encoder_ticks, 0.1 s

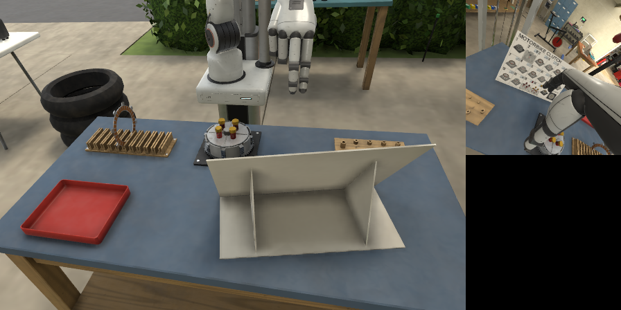R joints -42 -2 103 -47 63 38, 515 315 269, 0 0 -100, 100 0 0, 136, tips 21 -16 175, 33 148 177, 9 149 178, -14 57 94, -30 55 85. Torso joints 475. Base. Camera 1305 315 636, -75 -19 -64, -19 98 -7
1567,2020,3224,1512,2768,2476,136,21,-16,175,33,148,177,9,149,178,-14,57,94,-30,55,85,475,0,0,2048

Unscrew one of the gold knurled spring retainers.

1570,2013,3239,1470,2804,2541,130,21,-8,177,33,139,178,9,141,178,-15,57,94,-30,55,85,475,0,0,2048
